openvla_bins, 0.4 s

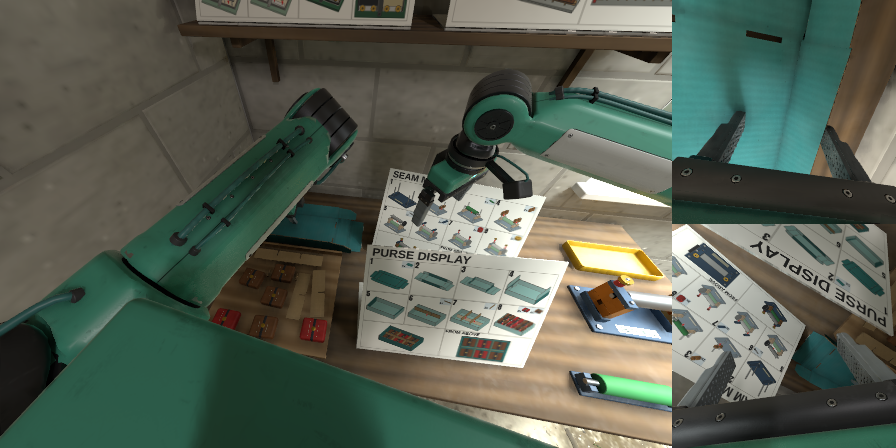R 215 -37 468, 2 55 83, -84 46 -28, 110. L -157 -51 899, 6 36 93, 16 -92 35, 81. Base. Head 17 49. Camera 1531, 0 -66 -75

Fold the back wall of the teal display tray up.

128 128 128 128 128 128 255 127 130 123 154 131 126 175 128 128 128 128 128
